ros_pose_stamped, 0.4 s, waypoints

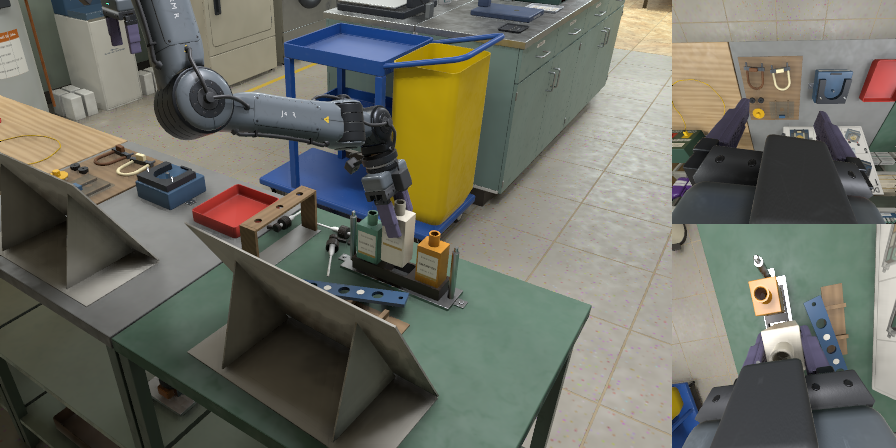R 362 -512 151, 7 -37 -93, -98 -20 0, 46. L 264 381 358, 0 0 -100, 0 -100 0, 94. Base. Camera -417 -1161 782, 58 62 -53, 73 -69 -1
right_pose: {position: {x: 0.3619, y: -0.5116, z: 0.1512}, orientation: {x: 0.760, y: -0.621, z: 0.145, w: 0.121}}
right_gripper: {position: 0.0458}
left_pose: {position: {x: 0.2636, y: 0.3810, z: 0.3581}, orientation: {x: -1.000, y: 0.000, z: 0.000, w: 0.000}}
left_gripper: {position: 0.0940}
base: {forward: 0.0000, left: 0.0000, turn_left: 0.000}

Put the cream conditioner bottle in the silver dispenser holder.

right_pose: {position: {x: 0.3791, y: -0.5070, z: 0.1446}, orientation: {x: 0.761, y: -0.621, z: 0.146, w: 0.120}}
right_gripper: {position: 0.0362}
base: {forward: 0.0001, left: 0.0000, turn_left: 0.001}
